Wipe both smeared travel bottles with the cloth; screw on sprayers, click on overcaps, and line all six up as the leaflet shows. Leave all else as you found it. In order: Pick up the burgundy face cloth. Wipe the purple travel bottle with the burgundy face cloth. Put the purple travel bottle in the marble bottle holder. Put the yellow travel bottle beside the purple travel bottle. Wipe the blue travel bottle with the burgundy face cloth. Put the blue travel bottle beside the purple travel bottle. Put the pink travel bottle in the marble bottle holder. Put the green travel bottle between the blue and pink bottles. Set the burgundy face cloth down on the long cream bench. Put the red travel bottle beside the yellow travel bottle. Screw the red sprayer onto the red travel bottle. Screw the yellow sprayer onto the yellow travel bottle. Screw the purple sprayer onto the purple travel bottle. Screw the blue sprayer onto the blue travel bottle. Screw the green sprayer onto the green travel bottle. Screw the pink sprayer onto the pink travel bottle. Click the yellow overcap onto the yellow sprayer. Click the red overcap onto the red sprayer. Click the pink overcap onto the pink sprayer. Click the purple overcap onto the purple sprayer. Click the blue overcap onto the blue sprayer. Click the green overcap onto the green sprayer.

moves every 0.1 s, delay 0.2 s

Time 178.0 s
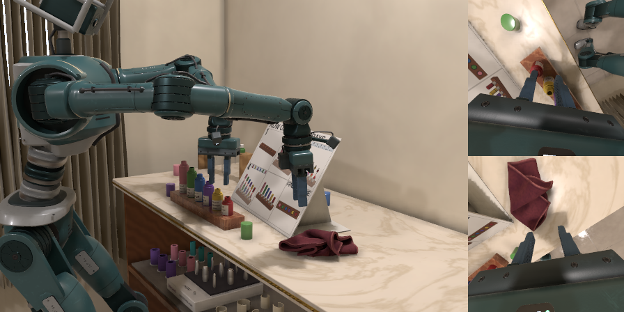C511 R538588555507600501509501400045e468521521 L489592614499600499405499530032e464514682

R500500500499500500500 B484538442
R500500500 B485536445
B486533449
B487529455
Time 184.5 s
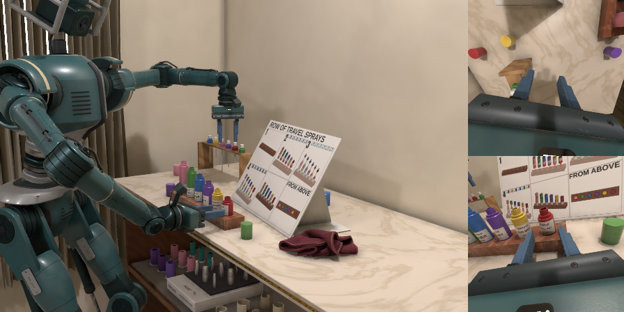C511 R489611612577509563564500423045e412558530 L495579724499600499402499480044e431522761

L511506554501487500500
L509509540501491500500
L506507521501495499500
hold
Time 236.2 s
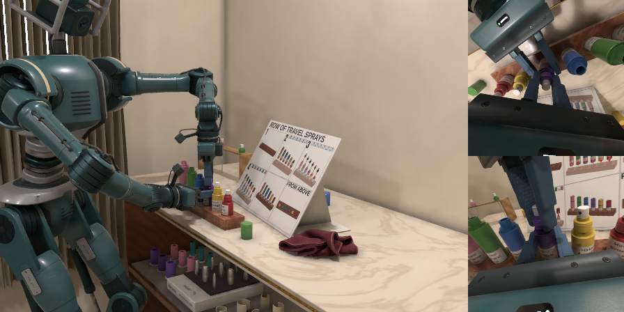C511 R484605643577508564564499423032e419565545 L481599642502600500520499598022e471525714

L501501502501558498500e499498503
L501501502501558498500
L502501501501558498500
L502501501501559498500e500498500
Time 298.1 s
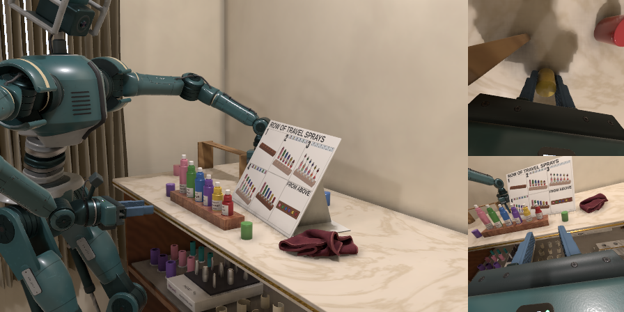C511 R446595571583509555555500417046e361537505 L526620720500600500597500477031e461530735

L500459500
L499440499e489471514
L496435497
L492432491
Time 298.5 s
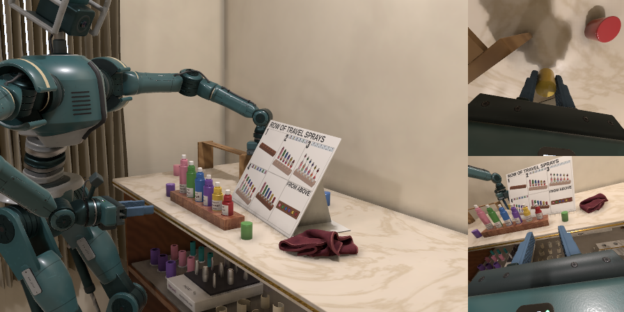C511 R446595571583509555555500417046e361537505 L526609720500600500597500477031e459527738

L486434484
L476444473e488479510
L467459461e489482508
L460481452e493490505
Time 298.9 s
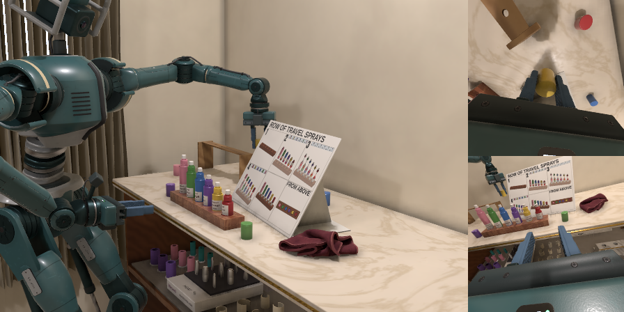C511 R446595571583509555555500417046e361537505 L522582715501600500597499477031e453516744

L458500446e499494499
L461510441
R500500500 L466513438
L471515435
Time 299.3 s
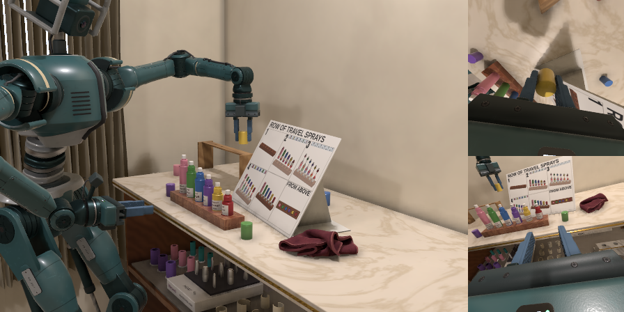C511 R446595571583509555555500417046e361537505 L506575695501600501597499477031e450511746

L476516432499501501500e527493462
L480515432e529493453
L483514431499500501500e528496448
L486514430e526501443
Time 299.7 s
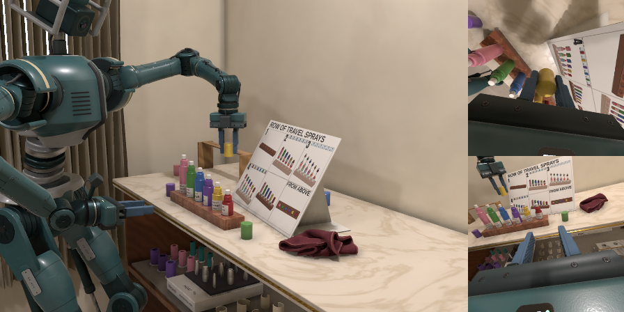C511 R446595571583509555555500417046e361537505 L495581668501600500597499477031e459509735

L489514433e521504442
L491512442e515505448
L494509454e510506457
L498505474e505505475
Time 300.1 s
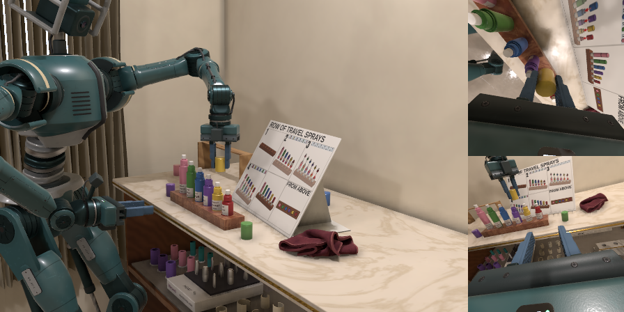C511 R446596571583509555555500417046e361537505 L490587640500600500597500477031e469508712

Le501501492
hold
L500499501500500501500
hold
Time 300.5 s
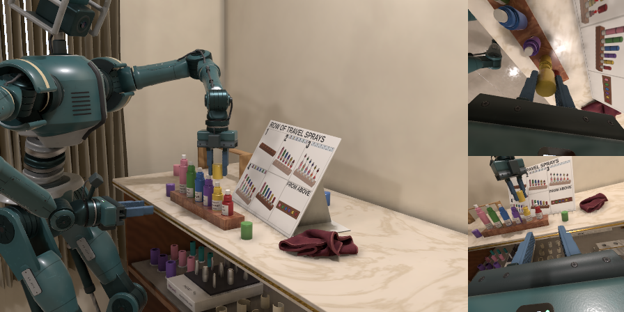C511 R446595571583509555555500417046e361537505 L489589631501600500597499477031e472510700

hold
L499510498
L499520496
L499524497
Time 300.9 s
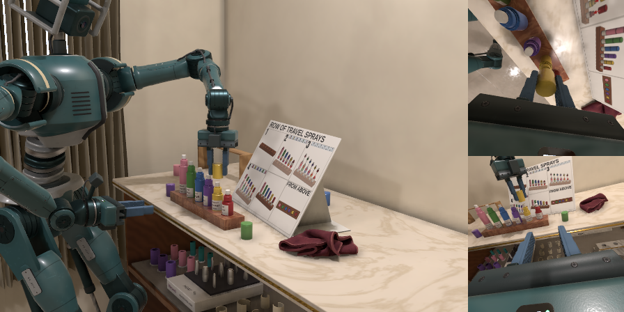C511 R446595571583509555555500417046e361537505 L489589631500600500597500477031e472509700

L500520499
L500516500
L500512500
L501509500
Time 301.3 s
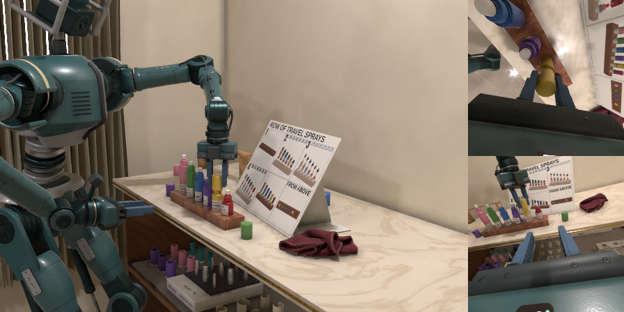C511 R446595571583509555555500417046e361537505 L488598630499600500597501477031e473514698

L500509500
L500508500
L500510501
L500510500500500500500
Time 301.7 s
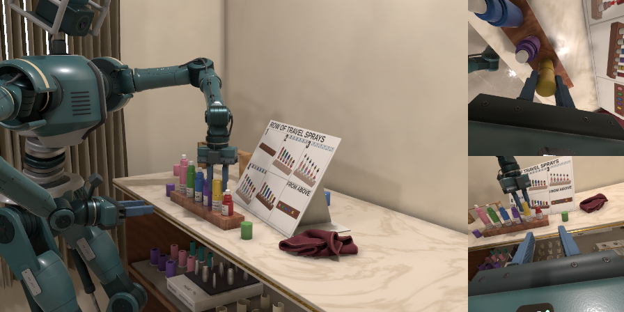C511 R446595571583509555555500417046e361537505 L489601630500600500597500477031e473516698

L500509501
L500506501
L500501501
L500496501
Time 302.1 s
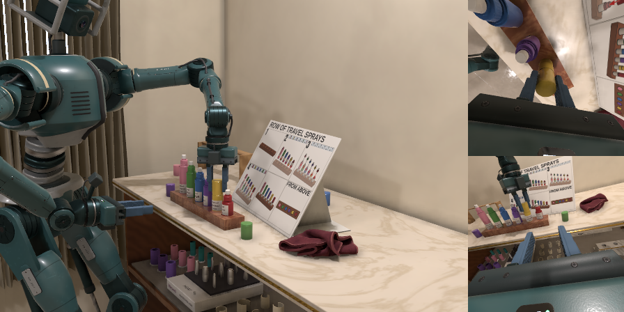C511 R446595571583509555555500417046e361537505 L489601630500600500597500477031e473517697

L500492500e499492500
hold
hold
L500499500
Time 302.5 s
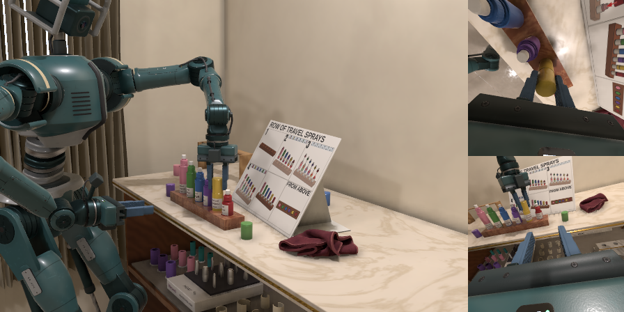C511 R446595571583509555555500417046e361537505 L489599630500600500597500477031e473515698

hold
hold
hold
L500505500
L500509500500500500514
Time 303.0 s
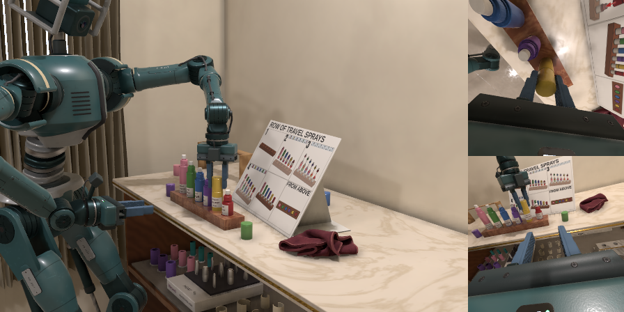C511 R446595571583509555555500417046e361537505 L488598630500600500597500477031e473514698

L500508500500500500511
hold
hold
hold
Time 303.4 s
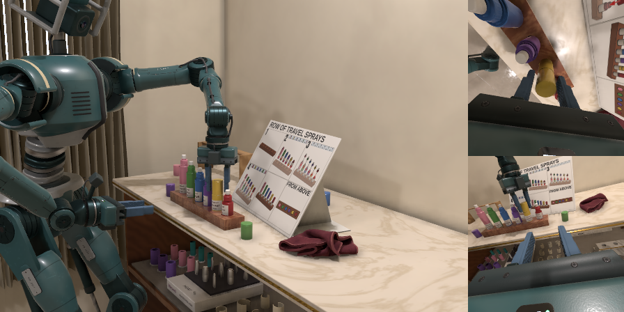C511 R446595571583509555555500417046e361537505 L489601630500600500597500477042e473516697

hold
L501482502500497500500
L502462505501493499510
L504446514501484497500e492468517
L506444525502476496500e488464524
L511451540502471496500e485470535
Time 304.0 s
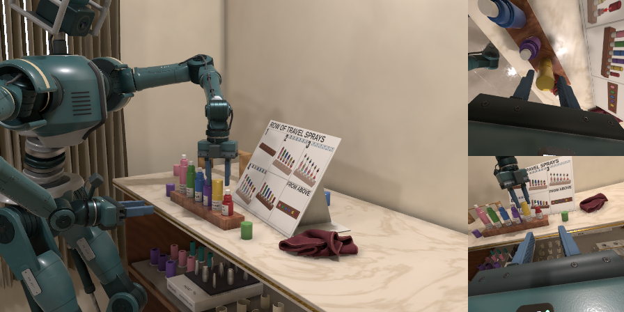C511 R446595571583509555555500417046e361537505 L489594631501600500598499482048e473512699

L514465552501470496500e483482544
L517481561501470495500e481491549
L519493566501470494500e479499550
L521502566500471494500e479505546
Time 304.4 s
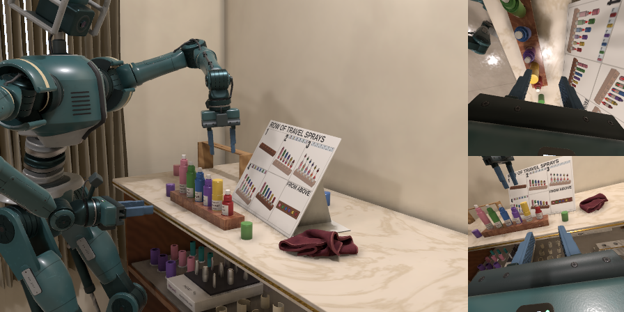C511 R446595571583509555555500417046e361537505 L493574646507600503598493520052e467500713

L523506565499471494500e479510542
L526507564499470494500e480518539
L529506563499470494500e482521533
L533506561498471493500e484518526
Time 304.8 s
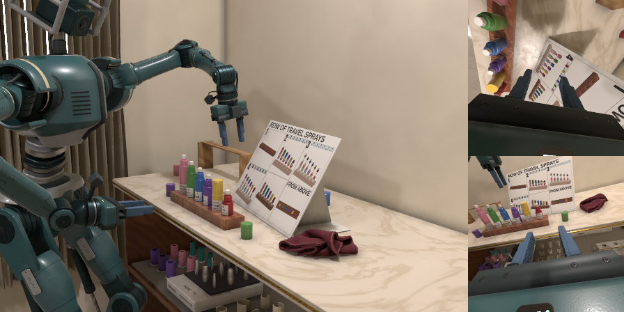C511 R446595571583509555555500417046e361537505 L501573673513599507579485559052e458502733

L537507560498471492500e487511518
L540507558497471492500
L543506555497471491500
L545508552496472491500
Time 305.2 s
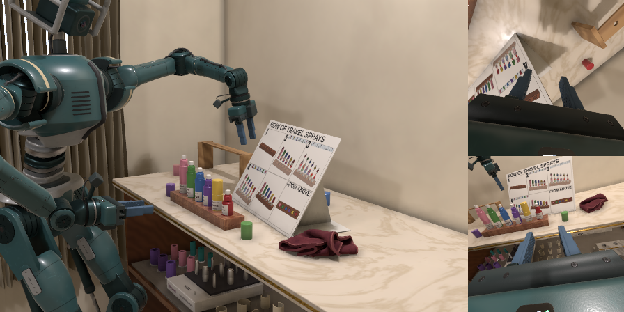C511 R446595571583509555555500417046e361537505 L514576699519597512546481587052e451509745

L546512551495471491500
L544521548495472491500
L542531544495472490500
L535544535494472490500
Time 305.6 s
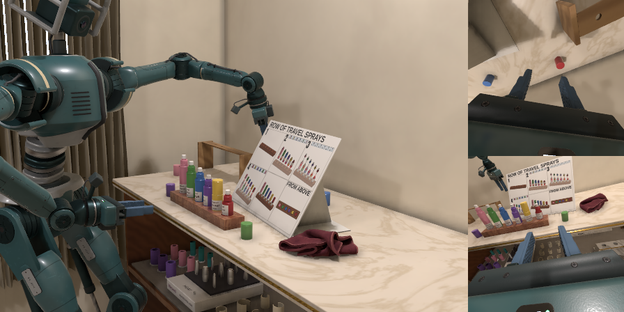C511 R446595571583509555555500417046e361537505 L532579722525596515503483599052e451513745

L526552524494473490500
L516551514494477491500
L508542505495483492500
L503524500497491495500
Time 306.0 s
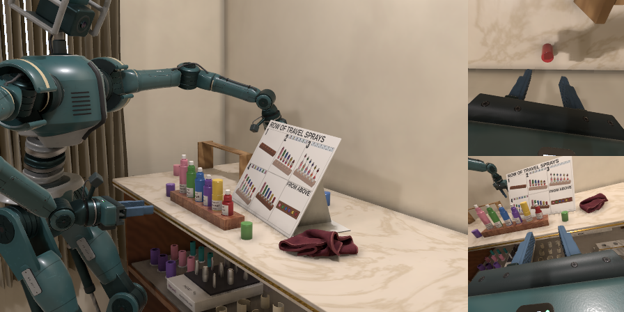C511 R446595571583509555555500417046e361537505 L546596738531593520462493592052e458523738

L501509498
hold
hold
L500500499500500500500
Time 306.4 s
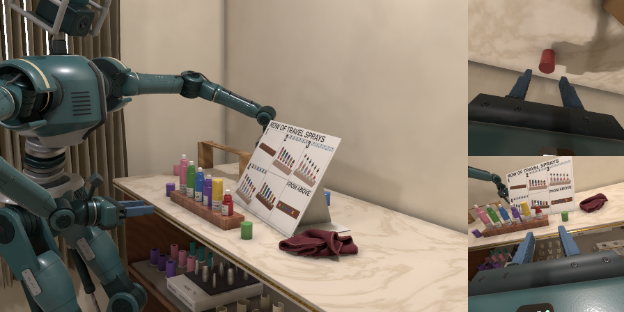C511 R446595571583509555555500417046e361537505 L548607740534591521447500585052e460528736

hold
L501509500
L501524501
L501533502
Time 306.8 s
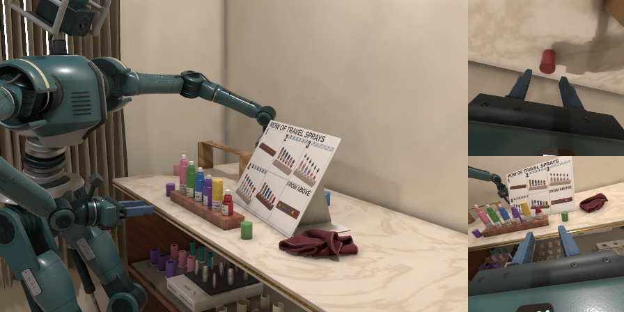C511 R446595571583509555555500417046e361537505 L548608739534591521447500585052e460528736

L501529501
L500518500
L499508500
hold
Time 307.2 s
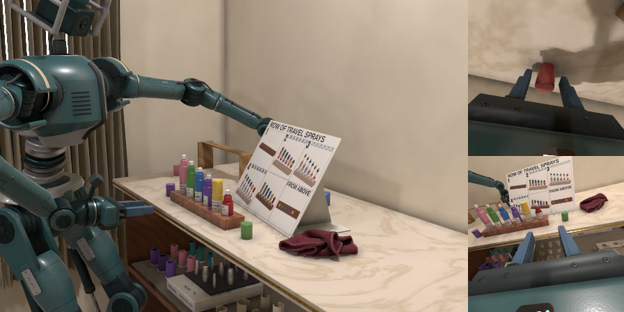C511 R446595571583509555555500417046e361537505 L549619740534592521447500585052e462535732

hold
L500499500500500500460
L501499500500500500460
L501500500500500500460
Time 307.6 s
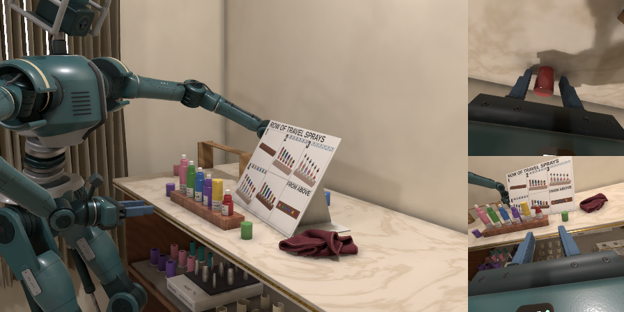C511 R446595571583509555555500417046e361537505 L548620740534591521448500585052e462536732

L500501500500500500460
hold
hold
L500500500
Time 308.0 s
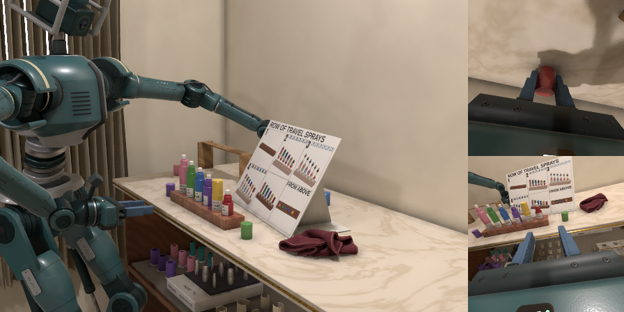C511 R446595571583509555555500417046e361537505 L549620740535591521448500585031e462536731

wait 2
L499482499500499500500e498485506
L497462498500498500500e495471513
L492445494499495501500e490465519
L485440488499493501500
L477441481499491501500
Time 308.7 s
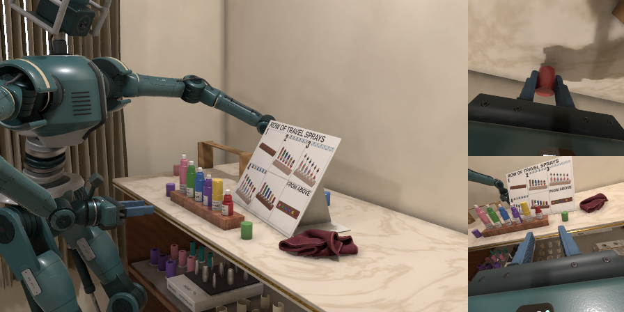C511 R446595571583509555555500417046e361537505 L548613740535591522446500584031e461530734

L469448474499491502500
L460457467499491502500
L454469462500491502500e483483514
L450481458500490501500
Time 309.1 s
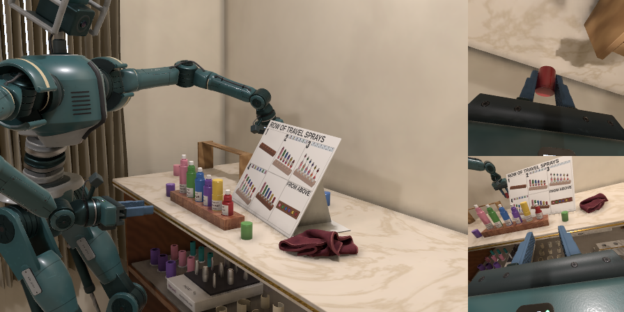C511 R446595571583509555555500417046e361537505 L539589732531592524437501578031e454518743

L448489455499490502500
L450494452499490502500
L453496449500491502500e510491488
L458497445500491501500e518487478
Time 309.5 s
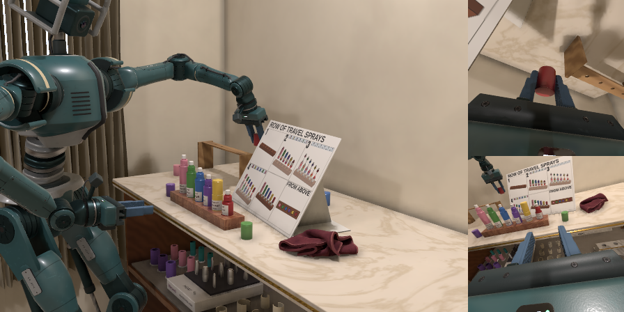C511 R446595571583509555555500417046e361537505 L520579715527592528427501568031e449513748

L463496441500490501500e524486469
L469497437499490502500e529487458
L476497434499491502500e530488450
L484496433500491501500e529490442
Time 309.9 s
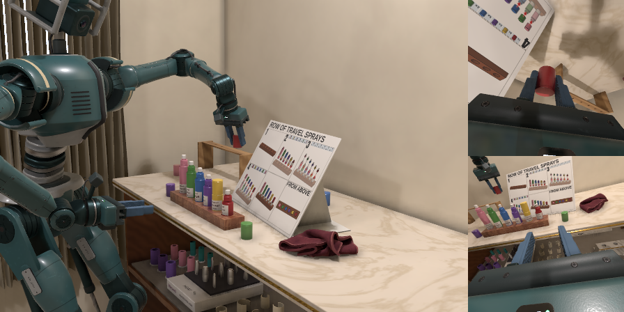C511 R446595571583509555555500417046e361537505 L502577693523592531418501558031e455509740

L490496433500491501500e526493437
L496497432500491501500e521497434
L500498432500491500500e515500433
L502502433500491500500
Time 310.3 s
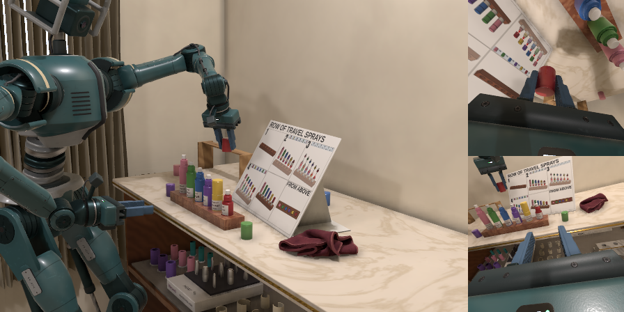C511 R446595571583509555555500417046e361537505 L495575665517592534411500546031e467504716

L503507434500492500500
L503518437500492500500
L503529445501492499500
L503536463500493499500
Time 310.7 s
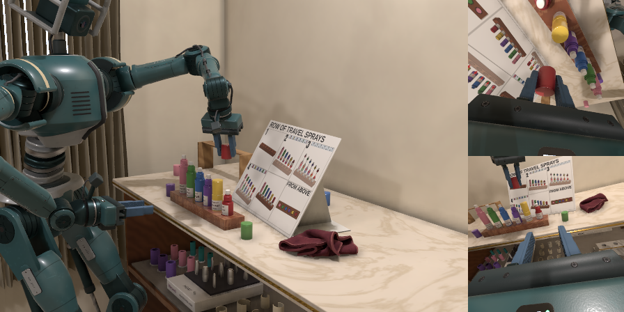C511 R446595571583509555555500417046e361537505 L496576637512592537406499534031e472507687

L502536481500494499500e495522474
L502523494
hold
hold
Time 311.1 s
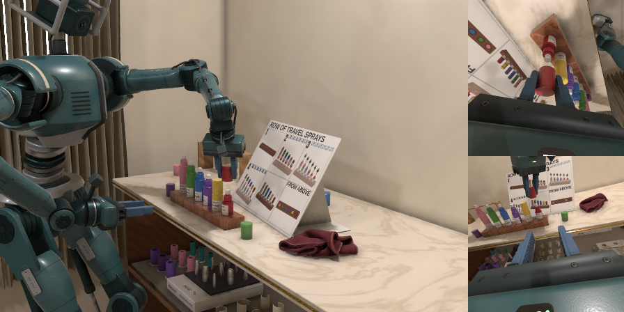C511 R446595571583509555555500417046e361537505 L496589620509591540403499523031e470518667

L501500501
hold
hold
L500510499502500499500
L500519499504500499500
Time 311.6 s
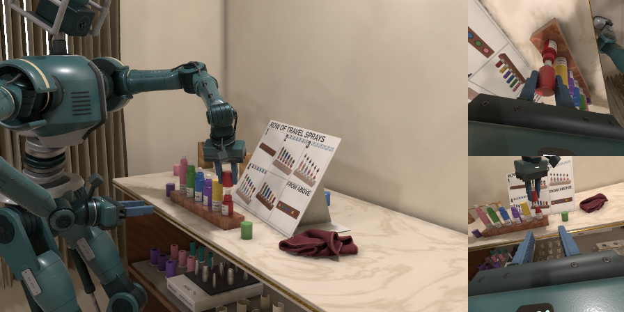C511 R446595571583509555555500417046e361537505 L497591620509591539403500523031e470519666

L500523499
L501519499501500499500
L500515500
L500512500
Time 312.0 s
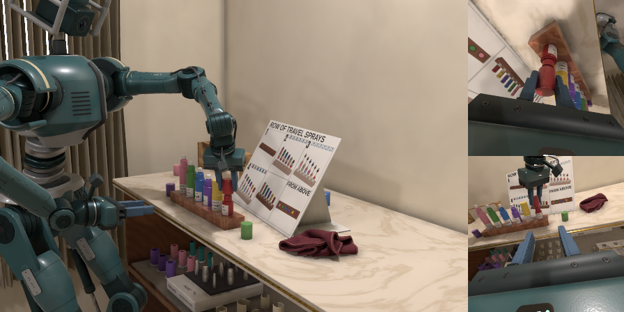C511 R446595571583509555555500417046e361537505 L497597619510590543403500523031e469523663

L500510500
L500509500
L500512501
L501513501
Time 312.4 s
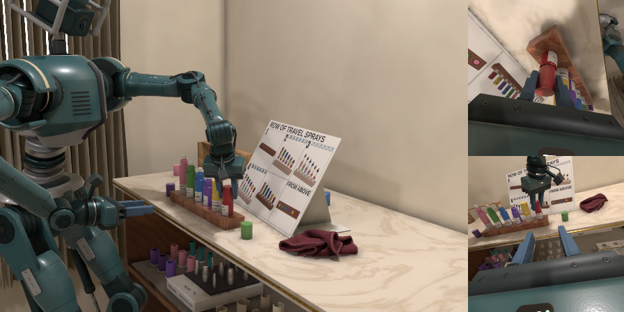C511 R446595571583509555555500417046e361537505 L497602619510590543403500523031e469526662

hold
hold
L502509502
L501505502
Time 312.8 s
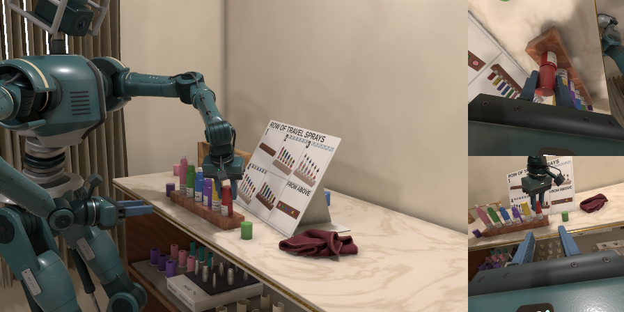C511 R446595571583509555555500417046e361537505 L496602619510590543403500523031e468527662

L501500502
L501496501
L501495501
L500496500
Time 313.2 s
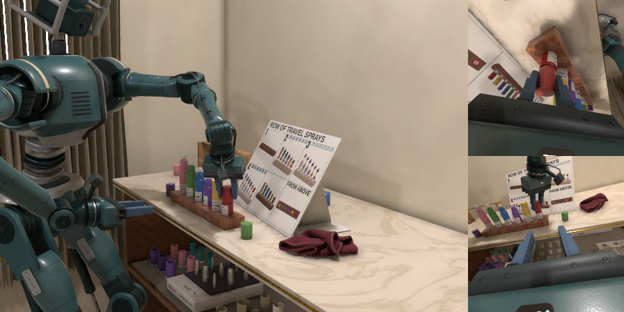C511 R446595571583509555555500417046e361537505 L497602619510590543403500523031e469526663

hold
hold
L500491500e500492500
L500481500e500485502
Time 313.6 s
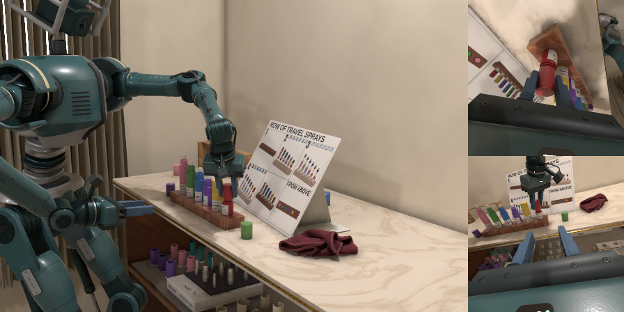C511 R446595571583509555555500417046e361537505 L497600619510590543403500523031e469525663

L500476500
L500479500
L500487500
hold
